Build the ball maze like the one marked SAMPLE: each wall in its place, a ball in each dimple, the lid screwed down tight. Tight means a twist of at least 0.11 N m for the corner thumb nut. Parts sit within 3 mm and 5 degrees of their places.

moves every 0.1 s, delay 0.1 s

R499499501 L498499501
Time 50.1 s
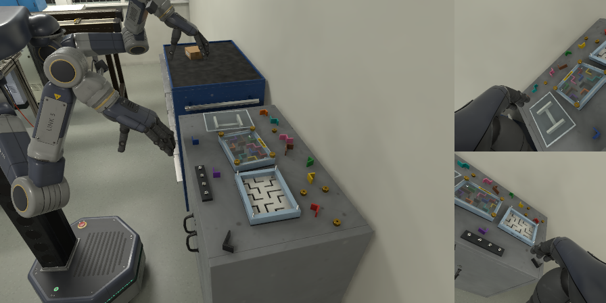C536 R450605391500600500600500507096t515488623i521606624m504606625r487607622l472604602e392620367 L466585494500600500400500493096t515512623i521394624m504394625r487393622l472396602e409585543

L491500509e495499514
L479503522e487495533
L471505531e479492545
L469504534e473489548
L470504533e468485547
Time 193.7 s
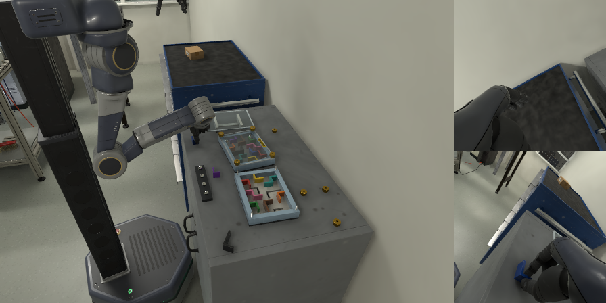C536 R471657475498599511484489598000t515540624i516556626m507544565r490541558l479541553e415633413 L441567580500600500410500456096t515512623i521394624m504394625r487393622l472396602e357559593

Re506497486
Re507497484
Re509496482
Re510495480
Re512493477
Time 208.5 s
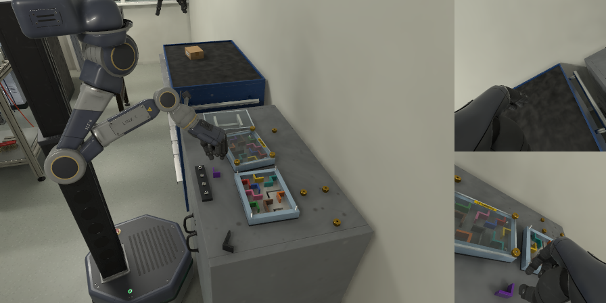C536 R490642430510599498599490492007t515531625i515563626m506543574r490540566l479540559e395618393 L441567580500600500410500456096t515512623i521394624m504394625r487393622l472396602e358559593

R496524501501494500500
R498518500
R500510499
hold
hold
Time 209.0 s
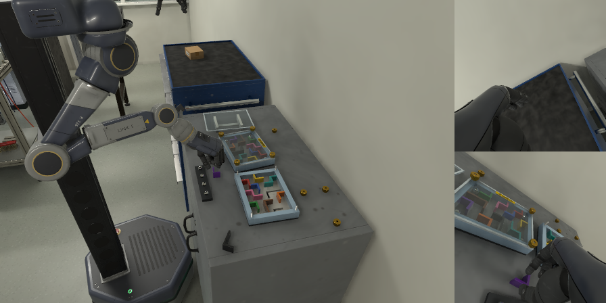C536 R488652431510600500599490502007t515531625i515563626m506543574r490540566l479540559e391612388 L441567580500600500410500456096t515512623i521394624m504394625r487393622l472396602e357559593

hold
R499500499
hold
R499504499
R499508499500499500500
R499510498
R499509499501499499500
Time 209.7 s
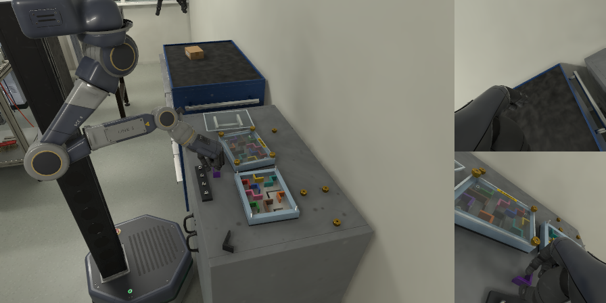C536 R488655431510600500599490503007t515531625i515563626m506543574r490540566l479540559e390611388 L441567580500600500410500456096t515512623i521394624m504394625r487393622l472396602e357559593

R499505499
hold
hold
R500500499t501507500i501493500
hold
Rt500507499i501493499
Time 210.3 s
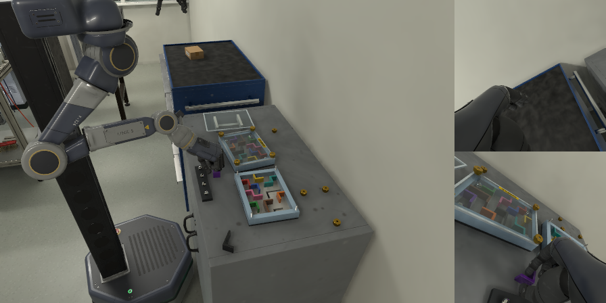C536 R488657431511599501599489503002t515534625i516560626m506543574r490540566l479540559e389611388 L441567580500600500410500456096t515512623i521394624m504394625r487393622l472396602e357559593

Rt500506499i501493499
Rt500505500
Rt500503499i500496499r500500499
Rt501507497i501493497m500500497r500500497l500500498
hold
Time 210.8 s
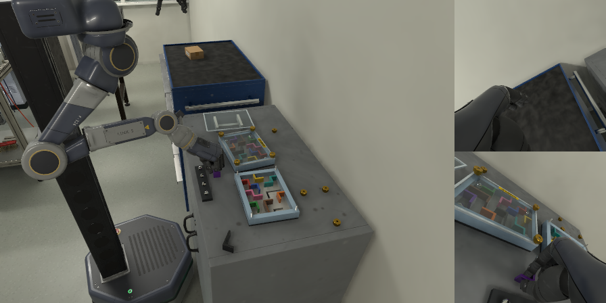C536 R488657431511599501599489503000t515538625i516554626m506543574r490541565l479540559e389611388 L441567580500600500410500456096t515512623i521394624m504394625r487393622l472396602e357559593

Rt501510497i502492497m500500497r500500497l500500497
R499498499i501492498m500500497r500500497e503499496
R499494499t501509498m500500497l500500498e503499496
R499490500i501491497m500500497r500500497l500501498e502500498
R499488500e502500499
